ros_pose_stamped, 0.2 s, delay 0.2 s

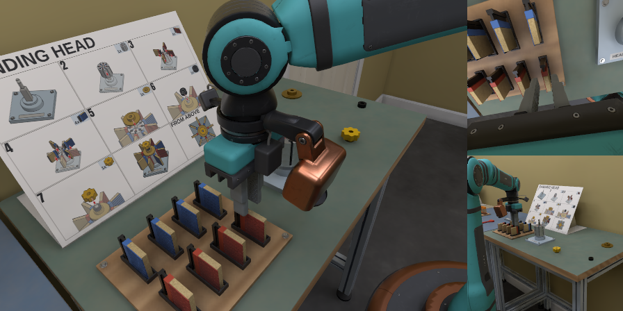R 293 489 81, 0 0 -100, 41 -91 0, 21. Camera -6 640 408, 74 -33 -59, -43 -90 -4
pose: {position: {x: 0.2928, y: 0.4892, z: 0.0812}, orientation: {x: 0.978, y: 0.210, z: 0.002, w: 0.000}}
gripper: {position: 0.0213}

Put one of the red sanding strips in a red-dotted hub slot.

pose: {position: {x: 0.2938, y: 0.4890, z: 0.0665}, orientation: {x: 0.978, y: 0.209, z: 0.001, w: 0.000}}
